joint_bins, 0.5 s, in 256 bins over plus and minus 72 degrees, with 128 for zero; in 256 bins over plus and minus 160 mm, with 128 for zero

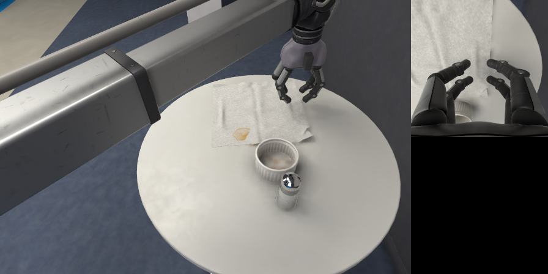R joints -42 270 264 0 -90 42, 805 679 52, 1 0 -100, 100 -1 1, 28, tips 18 -23 146, 18 21 146, -18 22 147, -18 -21 146. Torso joints 718. Camera 629 147 492, -9 67 -74, 99 2 -10

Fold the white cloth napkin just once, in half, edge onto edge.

128 128 128 128 128 128 60 128 128 128 128 128 128 128 128 128 128 128 128 121
